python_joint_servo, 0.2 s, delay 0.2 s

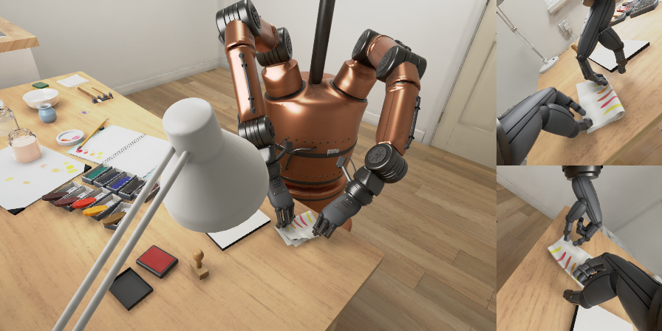R joints 15 53 8 82 -5 21 -35, 596 -180 18, -15 6 -99, 89 44 -11, 27, tips 13 20 104, 18 58 105, 4 59 105, -10 60 103. L joints -10 79 1 48 26 35 -55, 640 -94 12, -14 -22 -96, -68 73 -6, 2, tips 15 -29 104, 13 -51 105, 5 -37 61, -8 -34 54. Torso joints 23. Camera 1192 -293 594, -81 3 -58, 2 100 3
right.servo_j([0.254, 0.925, 0.133, 1.438, -0.081, 0.361, -0.615])
right.gripper.move(0.027)
right.move_thumb(0.013, 0.020, 0.104)
right.move_index(0.018, 0.058, 0.105)
right.move_middle(0.004, 0.059, 0.105)
right.move_ring(-0.010, 0.060, 0.103)
left.servo_j([-0.177, 1.377, 0.013, 0.829, 0.461, 0.617, -0.953])
left.gripper.move(0.002)
left.move_thumb(0.015, -0.029, 0.104)
left.move_index(0.013, -0.051, 0.105)
left.move_middle(0.005, -0.037, 0.061)
left.move_ring(-0.008, -0.034, 0.054)
torso.move(0.023)

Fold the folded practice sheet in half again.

right.servo_j([0.261, 0.941, 0.134, 1.429, -0.083, 0.357, -0.621])
right.move_middle(0.004, 0.058, 0.105)
right.move_ring(-0.010, 0.060, 0.102)
left.servo_j([-0.175, 1.389, 0.013, 0.819, 0.460, 0.617, -0.954])
left.gripper.move(0.003)
left.move_thumb(0.013, -0.028, 0.104)
left.move_index(0.013, -0.052, 0.105)
left.move_ring(-0.008, -0.034, 0.055)
